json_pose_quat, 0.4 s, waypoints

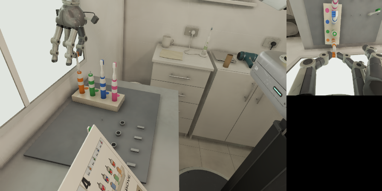R 800 -153 248, 1 5 -100, 9 100 5, 8, tips 0 -17 175, 30 94 176, 0 15 177, -30 94 176. Base. Camera 429 451 523, 9 -81 -58, -98 -18 10
{"arm": {"position": [0.800, -0.153, 0.248], "rotation": [0.002, 0.043, 0.999, 0.025], "gripper": 0.008, "thumb": [0.000, -0.017, 0.175], "index": [0.030, 0.094, 0.176], "middle": [0.000, 0.015, 0.177], "ring": [-0.030, 0.094, 0.176]}, "base": [0.000, 0.000, 0.000]}

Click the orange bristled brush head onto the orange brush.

{"arm": {"position": [0.800, -0.153, 0.237], "gripper": 0.000, "thumb": [0.000, 0.003, 0.167], "middle": [0.000, -0.015, 0.162], "ring": [-0.030, 0.095, 0.176]}}
